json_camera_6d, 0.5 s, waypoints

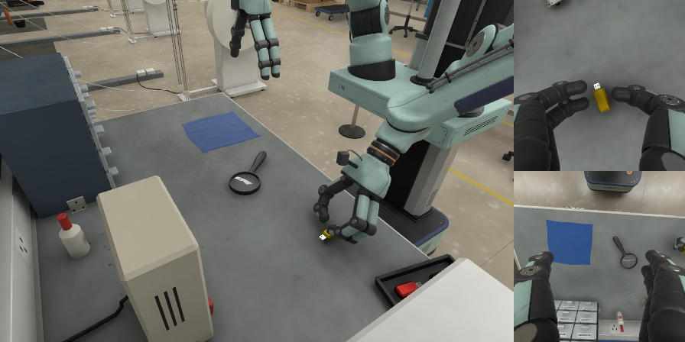R -14 -289 807, -1 79 61, 52 53 -67, 152, tips 0 -92 177, 15 90 178, -15 90 178. L 153 122 670, -53 82 20, -30 -40 86, 35, tips 0 30 158, 15 -28 160, -15 -28 160. Camera 532, 1 -79 -61
{"right": {"position": [-0.014, -0.289, 0.807], "rotation": [0.855, -0.315, 0.413, 0.519, 0.527, -0.673], "gripper": 0.152, "thumb": [0.000, -0.092, 0.177], "index": [0.015, 0.090, 0.178], "middle": [-0.015, 0.090, 0.178]}, "left": {"position": [0.153, 0.122, 0.670], "rotation": [-0.793, -0.397, -0.462, -0.302, -0.402, 0.864], "gripper": 0.035, "thumb": [0.000, 0.030, 0.158], "index": [0.015, -0.028, 0.160], "middle": [-0.015, -0.028, 0.160]}}

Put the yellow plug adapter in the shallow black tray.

{"right": {"position": [-0.014, -0.289, 0.807], "rotation": [0.855, -0.315, 0.413, 0.519, 0.527, -0.673], "gripper": 0.152, "thumb": [0.000, -0.092, 0.177], "index": [0.015, 0.090, 0.178], "middle": [-0.015, 0.090, 0.178]}, "left": {"position": [0.153, 0.136, 0.681], "rotation": [-0.793, -0.397, -0.462, -0.302, -0.402, 0.864], "gripper": 0.035, "thumb": [0.000, 0.030, 0.159], "index": [0.015, -0.028, 0.160], "middle": [-0.015, -0.028, 0.160]}}
